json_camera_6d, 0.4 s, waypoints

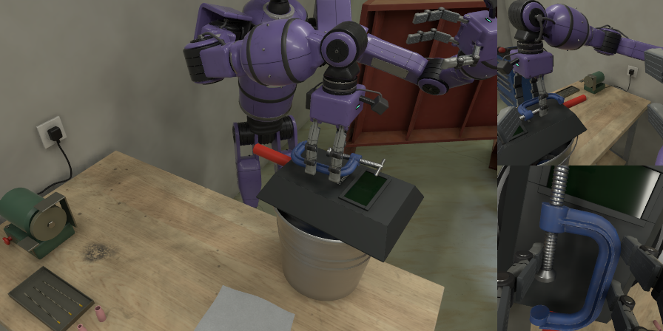R 178 -12 812, 3 82 57, -54 49 -68, 75. L 400 -270 850, -97 20 -11, -22 -75 62, 128. Camera 833, -1 -80 -60
{"right": {"position": [0.178, -0.012, 0.812], "rotation": [0.839, 0.287, -0.462, -0.543, 0.492, -0.681], "gripper": 0.075}, "left": {"position": [0.400, -0.270, 0.850], "rotation": [-0.040, -0.628, -0.777, -0.221, -0.753, 0.620], "gripper": 0.128}}

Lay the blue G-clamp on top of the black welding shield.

{"right": {"position": [0.179, 0.002, 0.823], "rotation": [0.842, 0.321, -0.435, -0.540, 0.512, -0.668], "gripper": 0.065}, "left": {"position": [0.400, -0.270, 0.850], "rotation": [-0.041, -0.630, -0.775, -0.221, -0.751, 0.622], "gripper": 0.128}}
